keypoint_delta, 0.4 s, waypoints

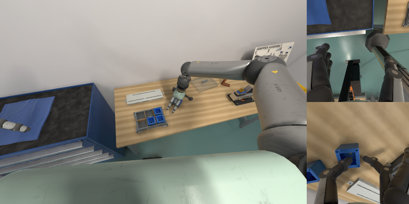R 185 663 453, 0 100 0, -59 0 -81, 25, tips 0 -23 144, 23 102 129, 0 20 146, -23 102 129. L -486 314 107, 0 100 0, 100 0 7, 126, tips 0 76 145, 23 -74 147, 0 -74 147, -23 -74 147. Base. Camera 720, 0 83 56, 100 0 0

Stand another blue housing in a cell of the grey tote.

R500509500492500490507500511t500506500i500500500m500492500r500501500 L500500500 B500500500
